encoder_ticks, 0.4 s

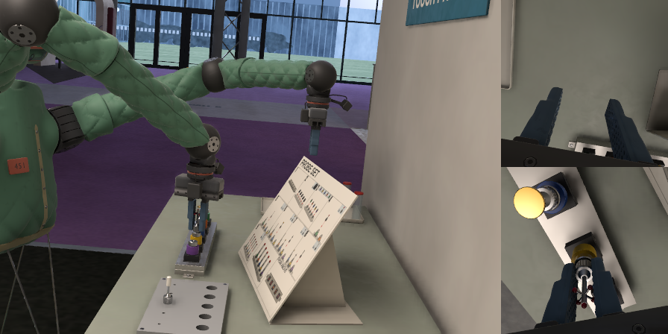R joints 133 22 -135 112 -57 57 148, 690 -45 927, 0 0 -100, 100 10 0, 16. L joints 121 43 -111 82 111 -93 53, 873 329 1092, 0 0 -100, 30 -95 0, 46. Torso joints 514. Base. Camera 1301 -1466 1375, -32 93 -19, 94 34 8
3566,2294,515,3321,1403,2692,3737,16,3420,2540,781,2984,3313,988,2652,46,514,0,0,2048

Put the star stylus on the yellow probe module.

3565,2292,514,3322,1402,2690,3738,31,3421,2541,781,2985,3313,987,2653,46,514,0,0,2048
